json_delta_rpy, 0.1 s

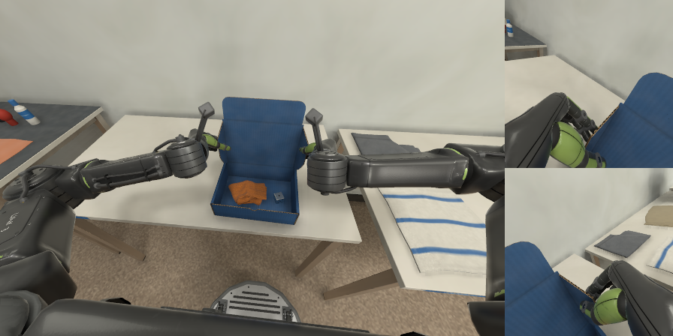R 505 -121 1006, 67 39 -64, 50 -87 0, 0, tips 15 40 124, 17 54 126, 5 52 124, -12 48 121, -27 50 109. L 515 157 1005, 64 -42 -64, -55 -84 0, 27, tips 13 -4 126, 22 -49 125, 5 -44 123, -12 -46 120, -28 -87 110. Base. Head 5 48. Camera 101 7 1355, 66 6 -75, 9 -100 0

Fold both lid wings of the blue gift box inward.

{"left": {"grip": 0.39, "thumb": {"thumb_x": -0.3, "thumb_y": 2.1, "thumb_z": -0.6}, "index": {"index_x": 0.5, "index_y": -1.2, "index_z": 0.1}}}
